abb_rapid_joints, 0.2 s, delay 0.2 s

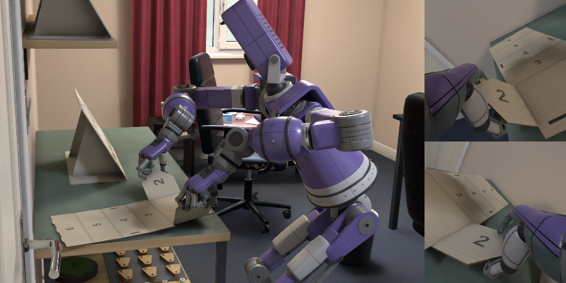R joints 119 26 -92 112 46 -64 62, 524 62 875, 12 4 -99, 82 56 13, 25, tips 17 19 106, 16 75 107, 6 44 75, -10 40 67. L joints 83 103 -60 134 60 -51 65, 421 367 884, 4 -11 -99, -96 -28 -1, 26, tips 17 -18 106, 16 -76 108, 6 -44 74, -10 -40 66. Torso joints 329. Base. Camera 639 1829 1460, -17 -95 -25, -99 16 3
T_ROB_R: MoveAbsJ [118.9,25.8,-92.5,111.9,45.9,-63.9,61.7], vmax, fine, tool0;
T_ROB_R: g_MoveTo 25.2;
T_ROB_R: Set_thumb [17.1,19.1,105.7];
T_ROB_R: Set_index [16.3,74.7,107.2];
T_ROB_R: Set_middle [5.8,43.9,74.7];
T_ROB_R: Set_ring [-10.2,40.0,66.5];
T_ROB_L: MoveAbsJ [83.4,103.3,-59.8,133.7,59.8,-51.2,64.8], vmax, fine, tool0;
T_ROB_L: g_MoveTo 26.1;
T_ROB_L: Set_thumb [16.5,-18.4,106.2];
T_ROB_L: Set_index [16.2,-75.5,107.6];
T_ROB_L: Set_middle [6.0,-43.5,73.9];
T_ROB_L: Set_ring [-9.8,-39.7,65.8];
Set_torso [329.3];
Set_base [0.0,0.0,0.0];

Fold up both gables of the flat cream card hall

T_ROB_R: MoveAbsJ [117.2,29.2,-93.5,112.2,41.0,-59.5,61.4], vmax, fine, tool0;
T_ROB_R: g_MoveTo 25.7;
T_ROB_R: Set_thumb [16.1,18.2,106.2];
T_ROB_R: Set_index [16.1,74.7,107.1];
T_ROB_R: Set_middle [6.4,43.9,74.7];
T_ROB_R: Set_ring [-10.3,39.7,67.1];
T_ROB_L: MoveAbsJ [82.9,101.9,-60.0,132.4,58.7,-51.0,64.8], vmax, fine, tool0;
T_ROB_L: g_MoveTo 26.3;
T_ROB_L: Set_thumb [15.6,-19.0,106.9];
T_ROB_L: Set_index [16.2,-74.8,107.5];
T_ROB_L: Set_middle [6.1,-43.6,73.3];
T_ROB_L: Set_ring [-9.8,-39.5,65.9];
Set_base [-0.2,0.1,0.0];
